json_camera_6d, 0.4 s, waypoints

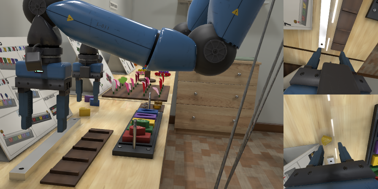R -188 13 1098, -5 98 18, 99 6 -8, 47. L -194 58 632, -6 98 19, 99 7 -8, 62. Camera 1016, 5 -98 -19
{"right": {"position": [-0.188, 0.013, 1.098], "rotation": [0.088, -0.180, 0.980, 0.995, 0.062, -0.078], "gripper": 0.047}, "left": {"position": [-0.194, 0.058, 0.632], "rotation": [0.088, -0.181, 0.980, 0.995, 0.072, -0.076], "gripper": 0.062}}

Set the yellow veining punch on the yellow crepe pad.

{"right": {"position": [-0.201, 0.042, 1.120], "rotation": [0.089, -0.183, 0.979, 0.995, 0.067, -0.078], "gripper": 0.047}, "left": {"position": [-0.194, 0.058, 0.632], "rotation": [0.088, -0.181, 0.980, 0.995, 0.071, -0.076], "gripper": 0.062}}
